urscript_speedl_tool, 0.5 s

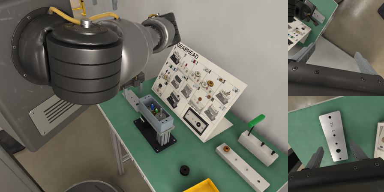R -56 680 752, 0 100 -1, 85 0 53, 72. L -178 298 928, 0 100 0, -83 0 55, 110. Base. Camera 1554, 0 68 73, 100 0 0

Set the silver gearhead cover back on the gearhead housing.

speedl(in_tool([-0.003, 0.002, 0.034, 0.00, 0.00, 0.00]), a=5) # right
rq_move(89) # right
speedl(in_tool([0.000, 0.000, 0.000, 0.00, 0.00, 0.00]), a=5) # left
rq_move(0) # left
set_base([0.000, 0.000, 0.000])
